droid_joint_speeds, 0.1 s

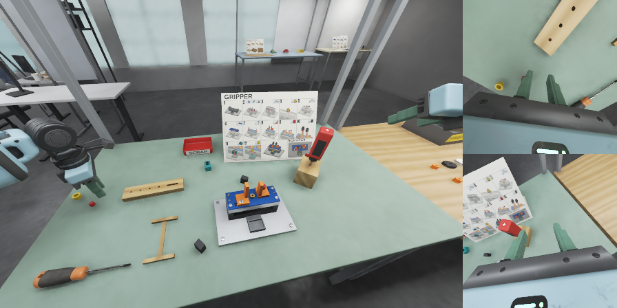R joints 143 79 -91 118 -107 79 -132, 523 -422 313, 71 -10 -70, -15 -99 0, 54. L joints 114 67 -91 97 89 -89 -22, 496 421 81, -1 0 -100, -79 -62 0, 29. Torso joints 420. Base. Head 0 40. Camera 192 0 487, 76 0 -64, 0 -100 0

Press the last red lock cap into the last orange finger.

[0.00, 0.00, 0.00, 0.00, 0.00, 0.00, 0.00, 0.51, -0.08, 0.15, 0.06, -0.25, -0.01, 0.02, 0.57, 0.74, 0.000, -0.003, -0.001, 0.00, 0.00, 0.00]
